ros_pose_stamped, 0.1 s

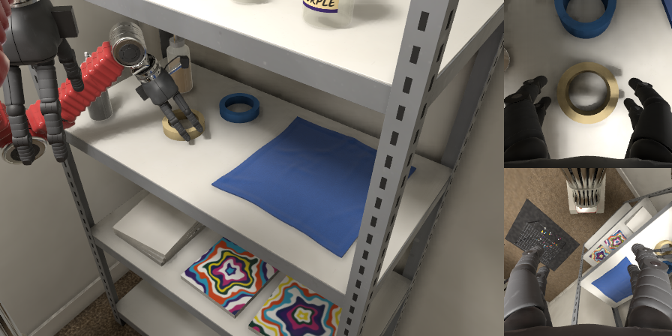R 338 14 1323, 0 0 -100, 0 100 0, 126, tips 18 -74 147, 18 74 147, -18 74 147, -18 -74 147. L 478 475 985, 40 13 -91, 30 -95 0, 122, tips 18 69 146, 18 -69 146, -18 -69 146, -18 69 146. Camera 516 -510 1669, 10 74 -66, 99 -13 0
right_pose: {position: {x: 0.3383, y: 0.0141, z: 1.3229}, orientation: {x: 0.000, y: -1.000, z: 0.000, w: 0.001}}
right_gripper: {position: 0.1261}
right_thumb: {thumb_x: 0.0184, thumb_y: -0.0738, thumb_z: 0.1467}
right_index: {index_x: 0.0184, index_y: 0.0736, index_z: 0.1467}
right_middle: {middle_x: -0.0184, middle_y: 0.0736, middle_z: 0.1467}
right_ring: {ring_x: -0.0184, ring_y: -0.0736, ring_z: 0.1467}
left_pose: {position: {x: 0.4783, y: 0.4755, z: 0.9845}, orientation: {x: -0.965, y: -0.148, z: -0.213, w: 0.035}}
left_gripper: {position: 0.1216}
left_thumb: {thumb_x: 0.0184, thumb_y: 0.0686, thumb_z: 0.1465}
left_index: {index_x: 0.0184, index_y: -0.0689, index_z: 0.1465}
left_middle: {middle_x: -0.0184, middle_y: -0.0689, middle_z: 0.1465}
left_ring: {ring_x: -0.0184, ring_y: 0.0689, ring_z: 0.1465}

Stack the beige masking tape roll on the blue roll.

right_pose: {position: {x: 0.3386, y: 0.0136, z: 1.3228}, orientation: {x: 0.000, y: -1.000, z: 0.000, w: 0.001}}
left_pose: {position: {x: 0.4779, y: 0.4747, z: 0.9722}, orientation: {x: -0.965, y: -0.148, z: -0.214, w: 0.035}}
left_gripper: {position: 0.1221}
left_thumb: {thumb_x: 0.0184, thumb_y: 0.0692, thumb_z: 0.1462}
left_index: {index_x: 0.0184, index_y: -0.0692, index_z: 0.1464}
left_middle: {middle_x: -0.0184, middle_y: -0.0692, middle_z: 0.1464}
left_ring: {ring_x: -0.0184, ring_y: 0.0692, ring_z: 0.1464}
